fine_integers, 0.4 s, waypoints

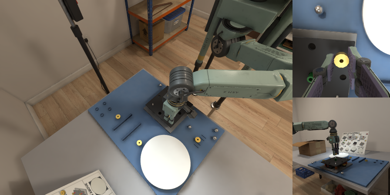R 661 27 106, 0 0 -100, 100 5 0, 22. Base. Camera 894 138 666, -34 -40 -85, -71 70 -4
66149,2712,10553,21594,22810,56,2250,0,0,0

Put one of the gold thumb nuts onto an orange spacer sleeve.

66143,2767,10094,21137,23217,18,1555,1,0,0
